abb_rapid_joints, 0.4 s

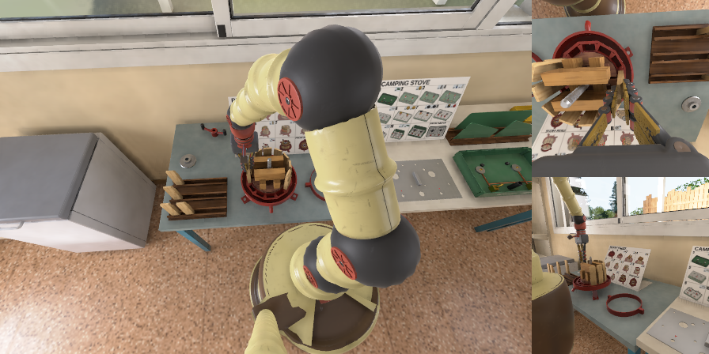R joints -8 0 37 106 0 37 26, 482 61 961, 0 0 -100, 31 95 0, 10. Torso joints 234. Base. Camera 36 168 1706, 44 -18 -88, -38 -93 0
MoveAbsJ [-7.7,0.2,36.6,105.8,-0.1,37.3,26.1], vmax, fine, tool0;
g_MoveTo 10.1;
Set_torso [233.8];
Set_base [0.0,0.0,0.0];

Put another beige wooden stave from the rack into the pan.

MoveAbsJ [-7.7,0.2,36.6,105.7,-0.1,37.3,26.1], vmax, fine, tool0;
g_MoveTo 25.4;
Set_base [0.0,-0.1,0.0];
